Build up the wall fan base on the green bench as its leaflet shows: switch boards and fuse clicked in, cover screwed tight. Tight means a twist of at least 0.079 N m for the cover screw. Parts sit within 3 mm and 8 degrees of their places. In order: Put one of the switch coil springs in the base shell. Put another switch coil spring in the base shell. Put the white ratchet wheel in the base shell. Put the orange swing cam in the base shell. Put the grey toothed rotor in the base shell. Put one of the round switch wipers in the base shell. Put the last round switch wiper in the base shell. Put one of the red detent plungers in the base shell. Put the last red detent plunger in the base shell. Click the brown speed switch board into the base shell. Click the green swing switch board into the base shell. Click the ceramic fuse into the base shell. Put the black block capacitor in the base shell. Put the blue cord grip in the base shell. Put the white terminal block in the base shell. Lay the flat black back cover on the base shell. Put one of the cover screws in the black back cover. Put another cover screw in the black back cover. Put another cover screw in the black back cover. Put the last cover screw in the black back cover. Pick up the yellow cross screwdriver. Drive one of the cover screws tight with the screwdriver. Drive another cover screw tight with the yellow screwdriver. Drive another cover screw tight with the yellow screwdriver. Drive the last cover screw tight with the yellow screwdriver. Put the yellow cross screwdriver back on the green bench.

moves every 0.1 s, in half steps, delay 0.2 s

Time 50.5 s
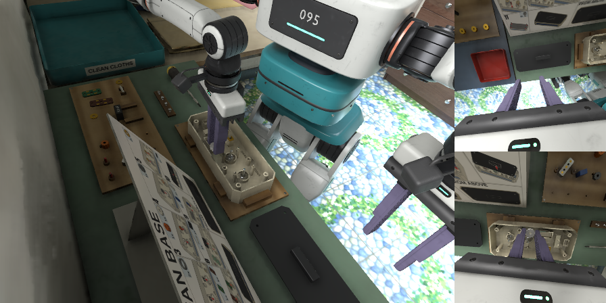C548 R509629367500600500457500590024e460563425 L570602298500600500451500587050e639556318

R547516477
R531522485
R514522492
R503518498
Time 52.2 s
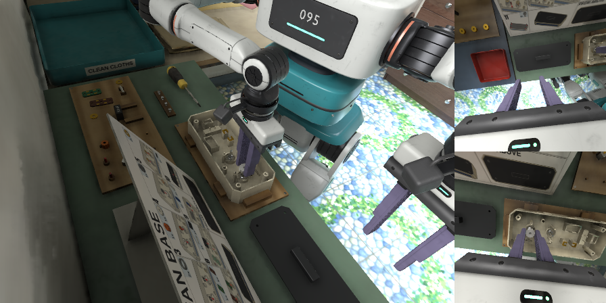C548 R525636359500600500452500588024e471566413 L570602298499600500451500587050e639556318

R500506500
R500506500
R500508500
R500510500
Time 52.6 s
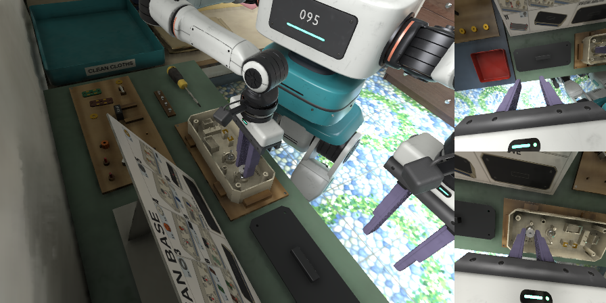C548 R525638359500600500452500588024e471567413 L570602298499600500451500587050e639556318

R500510500
R500508500
R500508500
R500508500
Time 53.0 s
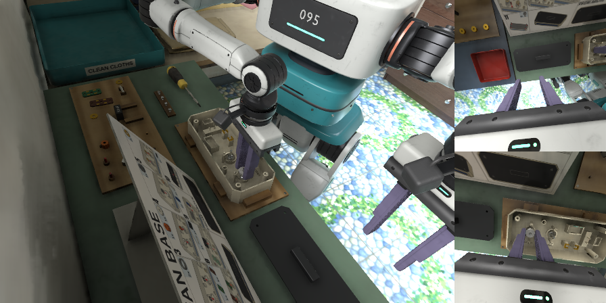C548 R525639359500600500452500588024e471568413 L570602298499600500451500587050e639556318

R500508500
R500506500
R501506502
R500506500
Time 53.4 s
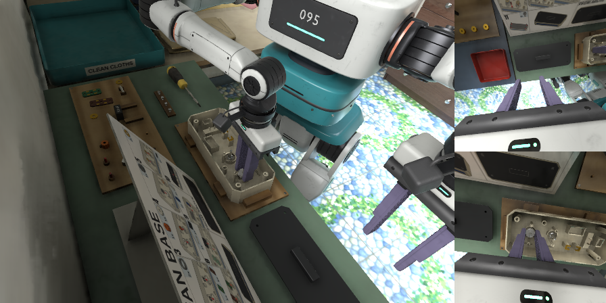C548 R525641359500600500452500588024e471569413 L570602298499600500451500587050e639556318

R500500500
hold
hold
hold
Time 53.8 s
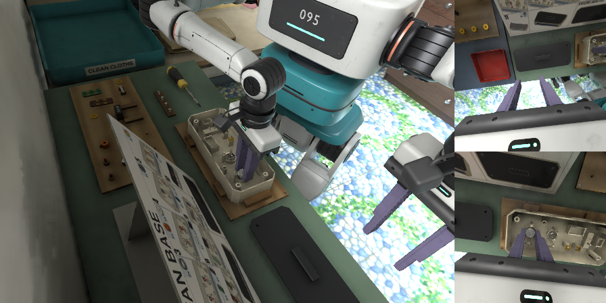C548 R525641359500600500452500588024e471569413 L570602298499600500451500587050e639556318

hold
hold
R500500500500500500514
R500500500500500500504
R500500500500500500508
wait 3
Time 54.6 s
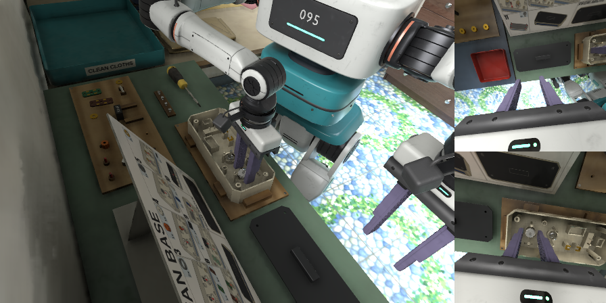C548 R525641359500600500452500588038e471569413 L570602298499600500451500587050e639556318

hold
hold
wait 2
R500494500
R500486500
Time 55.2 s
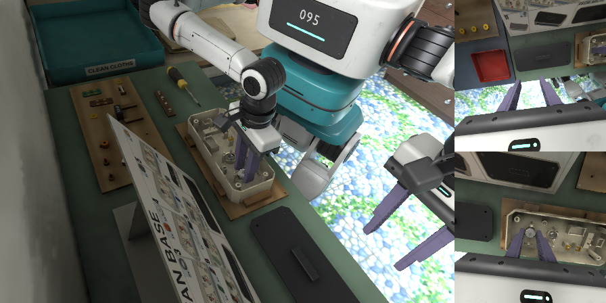C548 R525641359500600500452500588032e471569413 L570602298499600500451500587050e639556318

R500474500
R497464500
R488458501
R475458506
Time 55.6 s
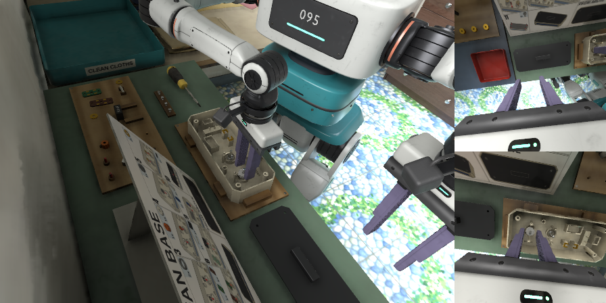C548 R525637359500600500452500588032e471568413 L570602298499600500451500587050e639556318

R452470509
R433488516
R421498519
R413502519500500500503
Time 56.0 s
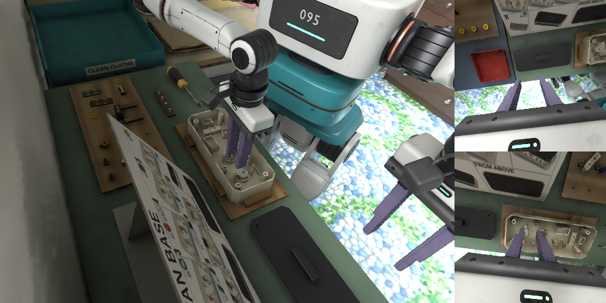C548 R517629360500600500452500588032e468563417 L570602298499600500451500587050e639556318

R409502520
R404500523
R401500523
R400498521501502502496
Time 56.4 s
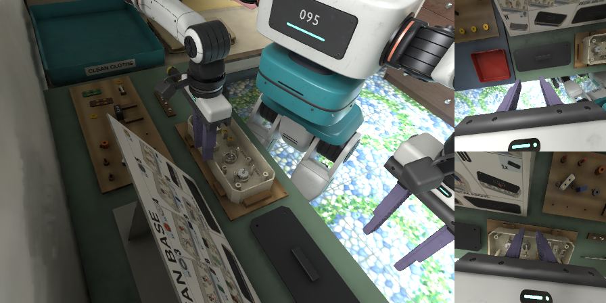C548 R497630365500600499452501588032e458564428 L570602298499600500451500587050e639556318

R400498521
R398498522
R401500523
R406500522
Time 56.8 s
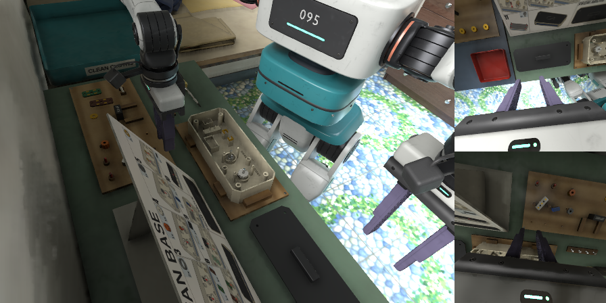C548 R475629370500600500453500588030e452565440 L570602298499600500451500587050e639556318

R409500520
R412500518
R419500518
R427502515
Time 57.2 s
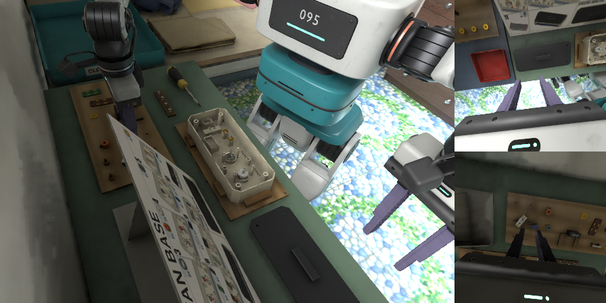C548 R454629374500600500453500588030e449566449 L570602298499600500451500587050e639556318

R440516513
R457532508
R476538504
R493536500e500508503
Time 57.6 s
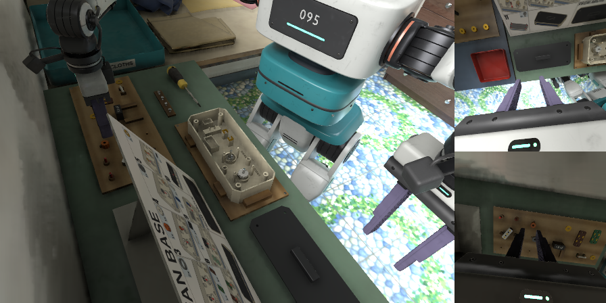C548 R439632377500600500453500588030e448567452 L570602298499600500451500587050e639556318

R500528500
R500518500
R500510500
R500502500
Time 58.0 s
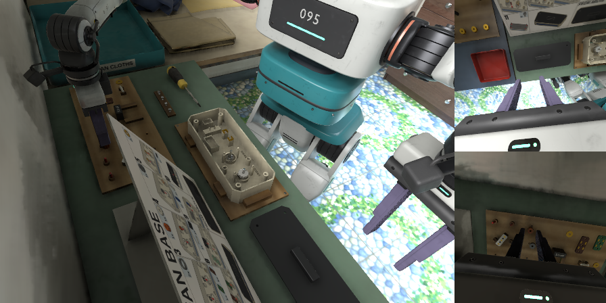C548 R438639378500600500453500588030e448570452 L570602298499600500451500587050e639556318

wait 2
R500500500
R500504500
R500510500
R500512500
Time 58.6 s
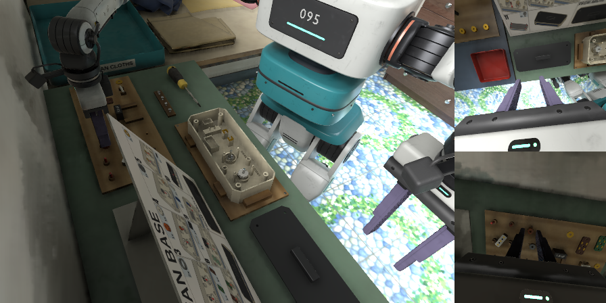C548 R438639378500600500453500588030e448570452 L570602298499600500451500587050e639556318

R500510500
R500510500
R500510500
R500510500
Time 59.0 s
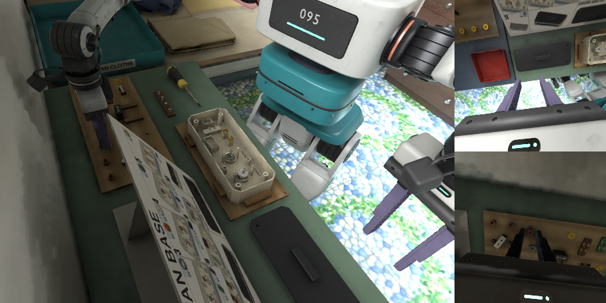C548 R437641378500600500453500588030e448571452 L570602298499600500451500587050e639556318

R500508500
R500506500
R500504500
hold
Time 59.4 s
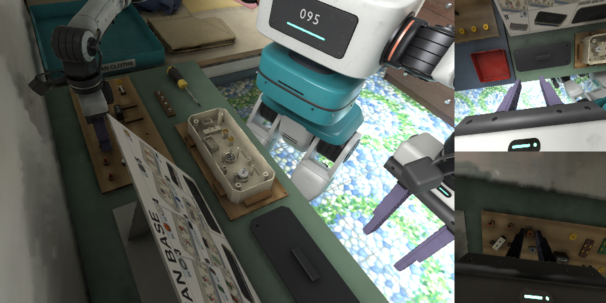C548 R437644378500600500453500588030e448572452 L570602298499600500451500587050e639556318

R500502500
hold
R500502500
hold
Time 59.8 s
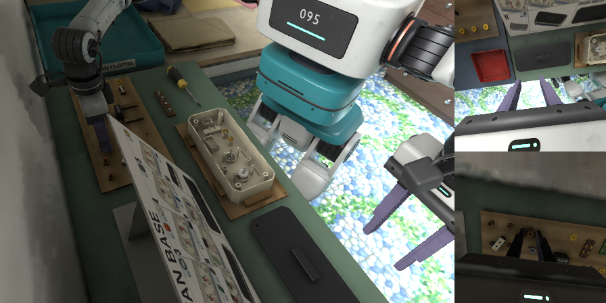C548 R437644378500600500453500588030e448572452 L570602298499600500451500587050e639556318

hold
R500500500500500500470
hold
hold
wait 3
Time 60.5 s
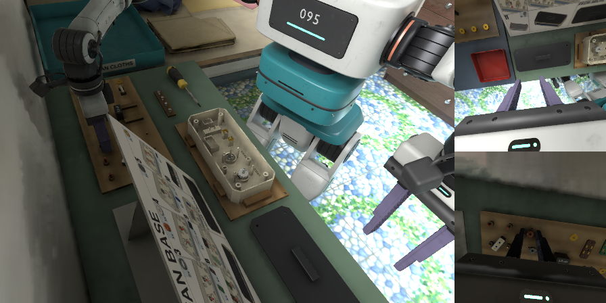C548 R437645378500600500453500588020e448573452 L570602298499600500451500587050e639556318

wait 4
R501494502
R501486502
R502472499
R502462499
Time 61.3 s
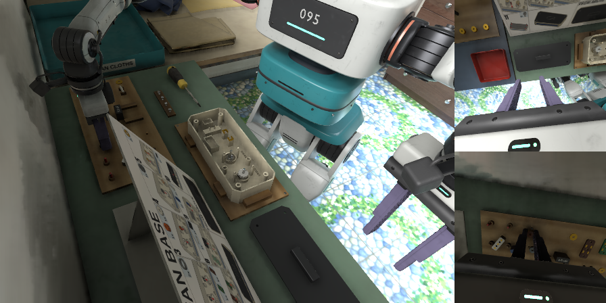C548 R438644378500600500453500588017e448572452 L570602298499600500451500587050e639556318

R503450500
R507446500
R529454497
R557468494
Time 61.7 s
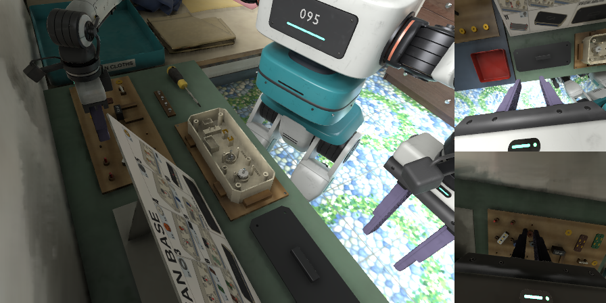C548 R438634378499600500453500588017e448569453 L570602298499600500451500587050e639556318

R577486495
R587498495
R591500494
R596498494
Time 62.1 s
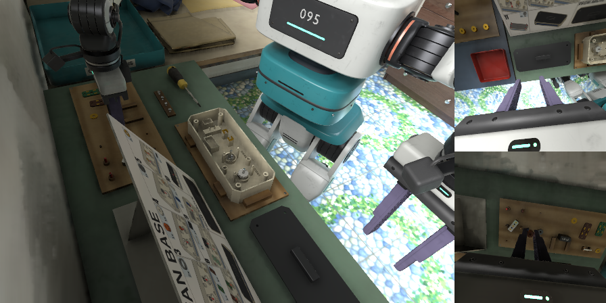C548 R452629377499600500453500588017e448566452 L570602298499600500451500587050e639556318

R599498491e509488474
R601500490
R599500491
R597500493
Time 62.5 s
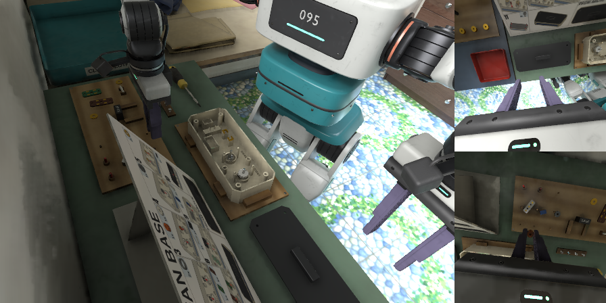C548 R476629375499600500453499588017e450564446 L570602298500600500451500587050e639556318

R595500492
R592500492
R586500493
R580502495
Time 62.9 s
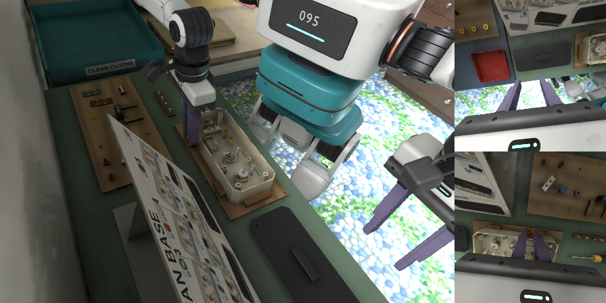C548 R494629374499600500453500588017e453564439 L570602298500600500451500587050e639556318

R572502498
R565504498
R547512497
R528522498
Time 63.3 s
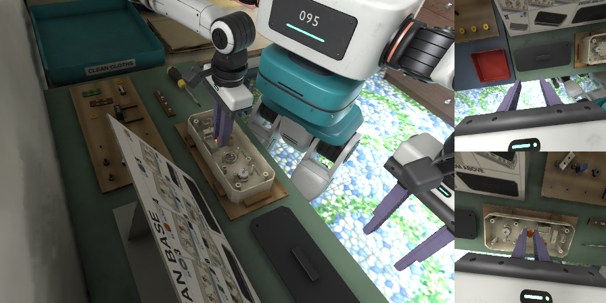C548 R511629373499600500453500588017e458563429 L570602298500600500451500587050e639556318

R512522499
R503516500499500498500
R500508503
hold
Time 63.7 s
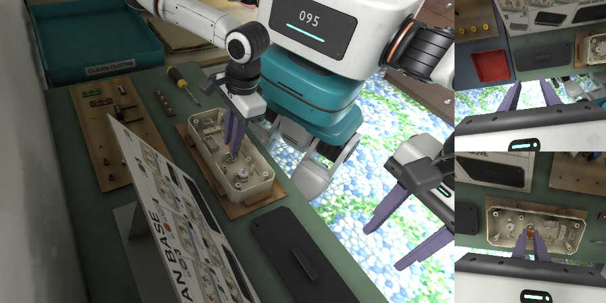C548 R517633372500600500453500588017e461565424 L570602298500600500451500587050e639556318

R500500500
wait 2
R499502498
R499504498
R500506500
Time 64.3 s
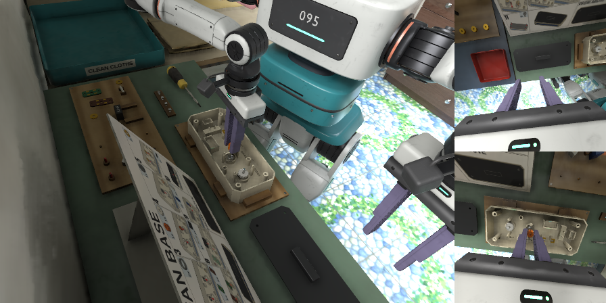C548 R517634373500600500453500588017e461565425 L570602298499600500451500587050e639556318

R500506500
R500504500
R500504500
R500504500
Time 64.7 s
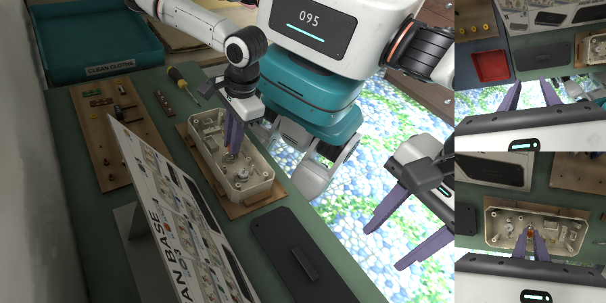C548 R517635372500600500453500588017e461566425 L570602298499600500451500587050e639556318

R500504500
R500504500
R500504500
R501506502
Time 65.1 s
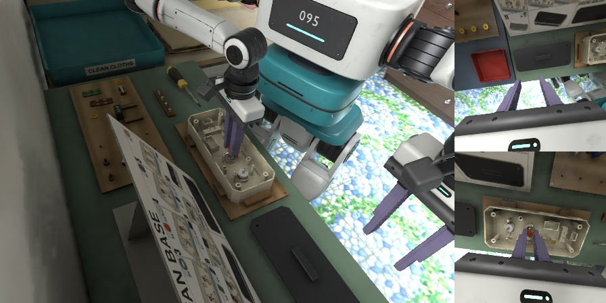C548 R517636372500600500453500588017e461566425 L570602298499600500451500587050e639556318

R501510502
R500510500
R500510500
R500510500
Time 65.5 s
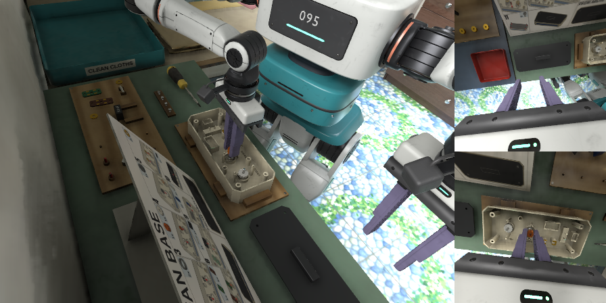C548 R517637373500600500453500588017e461567424 L570602298499600500451500587050e639556318

R499510498
R499508498
R500506500
hold
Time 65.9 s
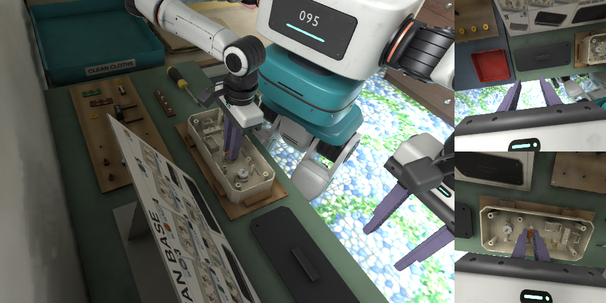C548 R517639372500600500453500588017e461568424 L570602298499600500451500587050e639556318

R500502500
R500502500
hold
R500502500
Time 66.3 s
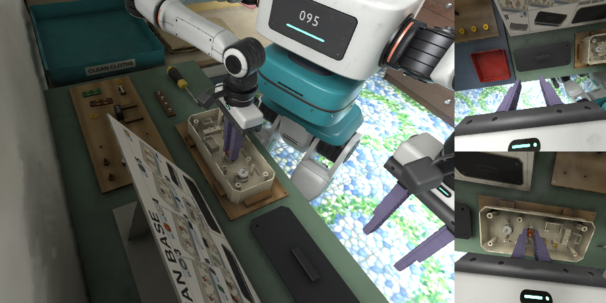C548 R517640372500600500453500588017e461569424 L570602298499600500451500587050e639556318

hold
hold
R500500500500500500515
R498500501500500500505
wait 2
R500500500500500500505
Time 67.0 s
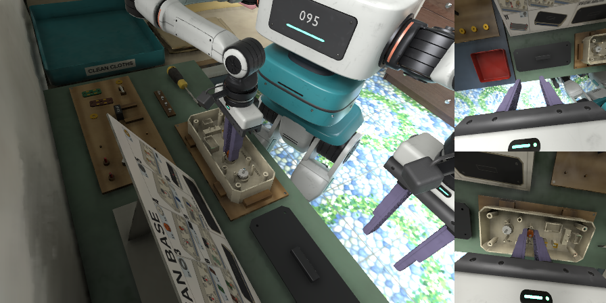C548 R517640373500600500453500588017e461569424 L570602298499600500451500587050e639556318

hold
hold
hold
hold
hold
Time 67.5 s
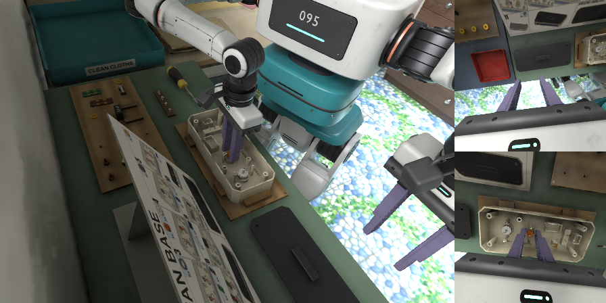C548 R516640373500600500453500588027e460569425 L570602298499600500451500587050e639556318

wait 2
R502494499
R502488499
R500480500
R498472501
R492464503500496500500
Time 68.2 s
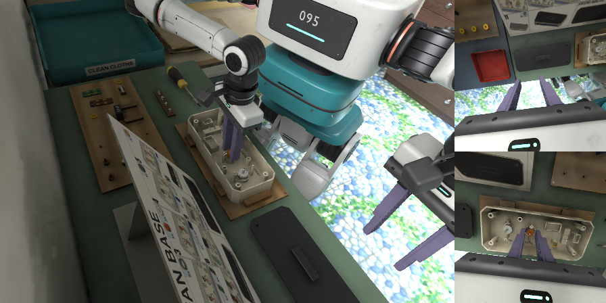C548 R517638372500600500453500588027e461568424 L570602298499600500451500587050e639556318

R483460504500494500500
R466470507500490500500
R446484511501484502500
R434496514500478500500
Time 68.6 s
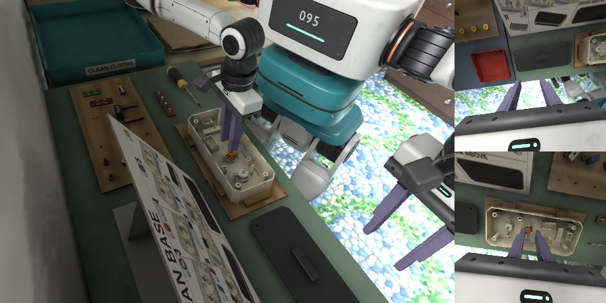C548 R514631373500600499450501587027e460565426 L570602298499600500451500587050e639556318

R430500515500474500500
R427500517500472500500e475500552
R422500518501470502500e476498553
R418500519501468502500
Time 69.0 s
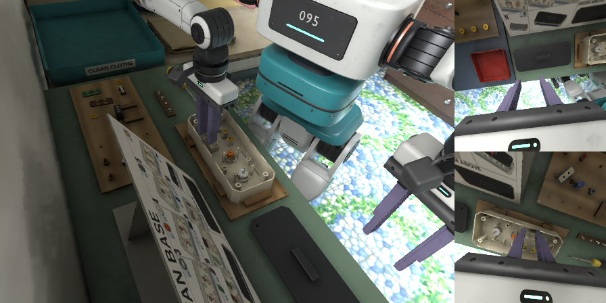C548 R497629377500600499433501575027e452565439 L570602298499600500451500587050e639556318

R415502518501466502500
R417500517500466500500
R417498514500466500500
R420500515501468502500
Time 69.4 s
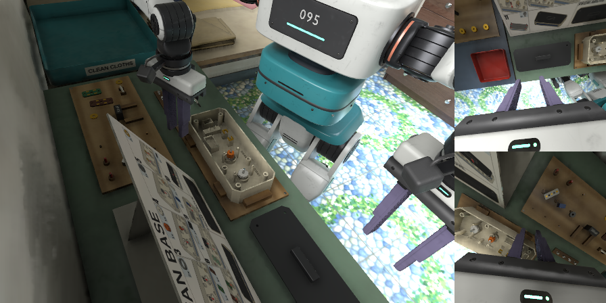C548 R481630381500600500419500558027e449566448 L570602298499600500451500587050e639556318

R423502515501472502500
R425500516500476500500
R428500516498478501500
R432504518500484503500
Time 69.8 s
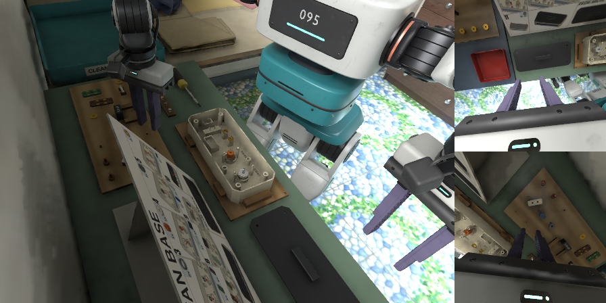C548 R463630384501600500408501538027e447567457 L570602298499600500451500587050e639556318

R440510515501490502500
R460524509501494502500
R479538505
R492540503
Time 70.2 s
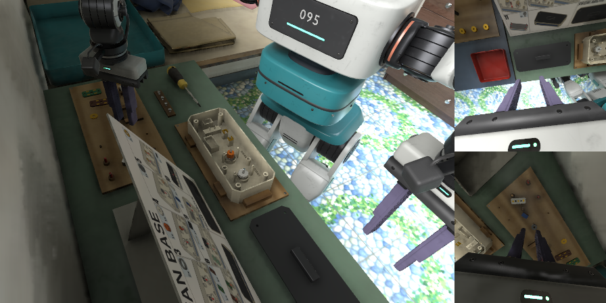C548 R449632388501600500404501527027e446569462 L570602298499600500451500587050e639556318

R497534500
R499524498
R500516500
hold
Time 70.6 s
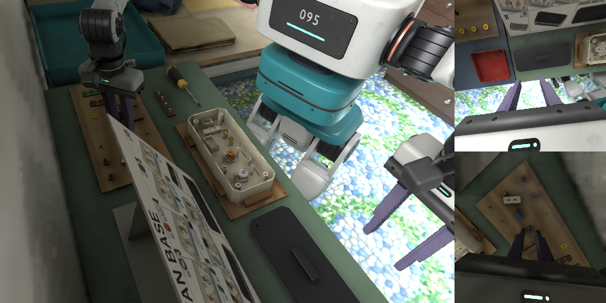C548 R448639388500600500404500527027e446571463 L570602298499600500451500587050e639556318

hold
hold
R500502500
R499506498e499494498
R499508498
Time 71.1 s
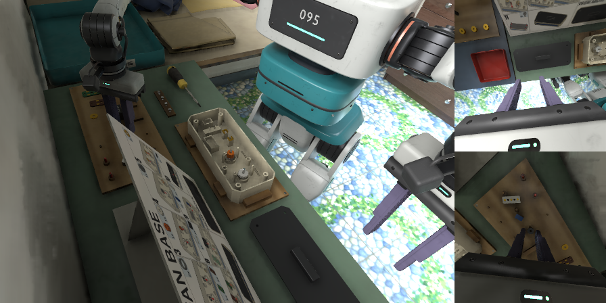C548 R448641388500600500404500527027e446572463 L570602298499600500451500587050e639556318

R500508497
R502510499
R500510500
R498508501
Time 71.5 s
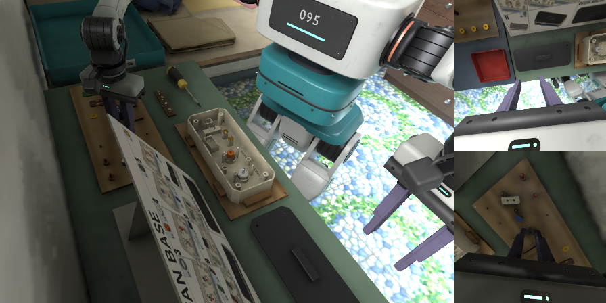C548 R448642388500600500404500527027e446572463 L570602298499600500451500587050e639556318

R498508501
R500508500
R500506500
R500504500
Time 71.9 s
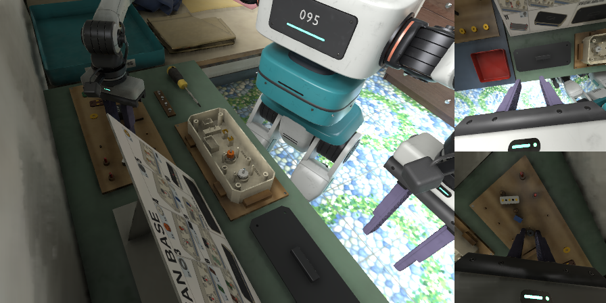C548 R447644388500600500404500527027e446573463 L570602298499600500451500587050e639556318

R500504500
hold
hold
hold
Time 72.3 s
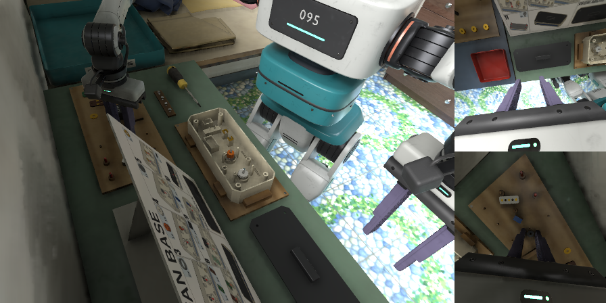C548 R447645388500600500404500527027e446573463 L570602298499600500451500587050e639556318

R500500500500500500473
hold
hold
hold
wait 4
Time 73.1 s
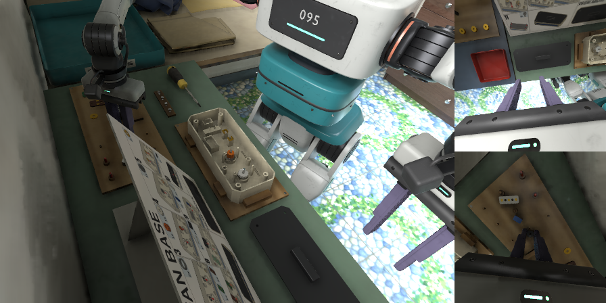C548 R447645388500600500404500527020e446573463 L570602298499600500451500587050e639556318

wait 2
R500494500
R500488500
R500478500
R500466500
R500454500500502500500
R503448498500506500500
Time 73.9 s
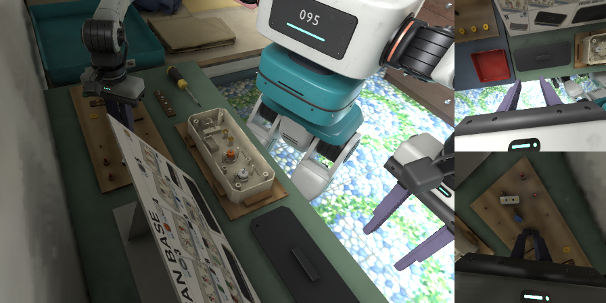C548 R447643388500600500404500527020e446572463 L570602298499600500451500587050e639556318

R520450493500510500500
R541460486502516499500
R559476476502522499500
R573494471500524500500
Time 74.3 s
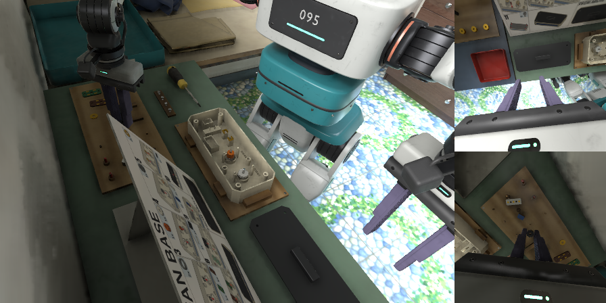C548 R451631387500600499406500533020e446567461 L570602298500600500451500587050e639556318

R580500468500528500500
R585500467499532498500
R589500467499534498500e513490449
R593502466499534498500
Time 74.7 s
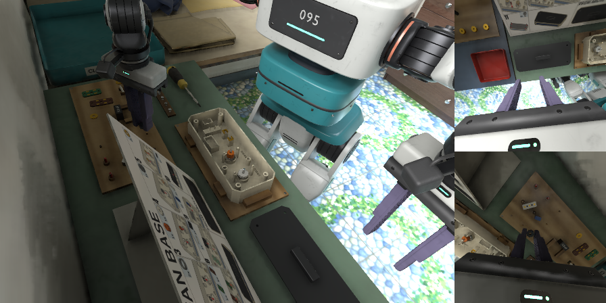C548 R464629381499600500413499549020e447567454 L570602298500600500451500587050e639556318

R592502467499532498500
R589500467499532498500
R589498467500532500500
R587498468500530500500
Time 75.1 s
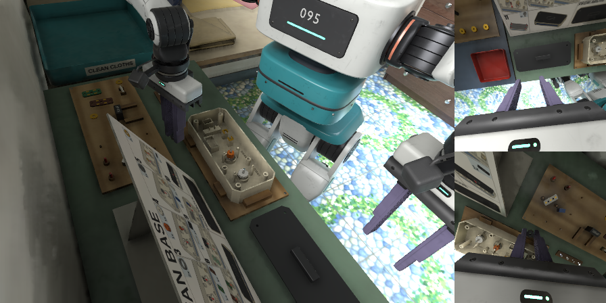C548 R485629374500600500428500569020e451565442 L570602298499600500451500587050e639555318

R583498469499526498500
R577498470499520498500
R571500472499516498500
R566502473499512498500
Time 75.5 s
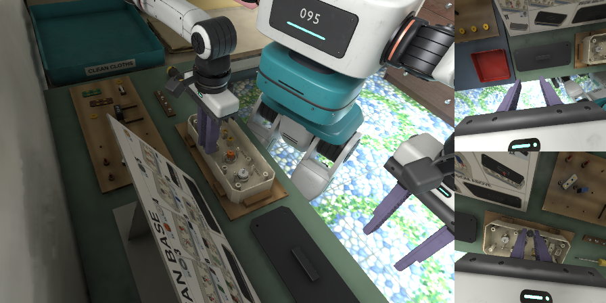C548 R504629366499600500445500584020e459564427 L570602298500600500451500587050e639555318

R559504476
R552506480e535494466
R538514488
R523522494
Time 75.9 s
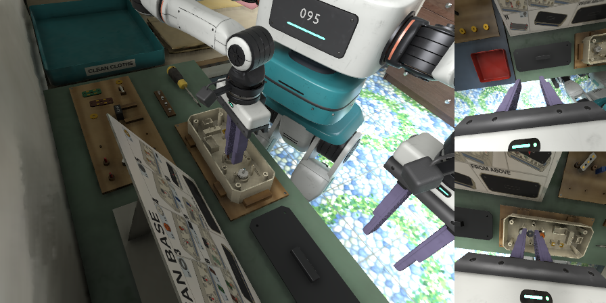C548 R519629360500600500453500588020e467564417 L570602298500600500451500587050e639555318

R509522496
R502518499
hold
R500502500
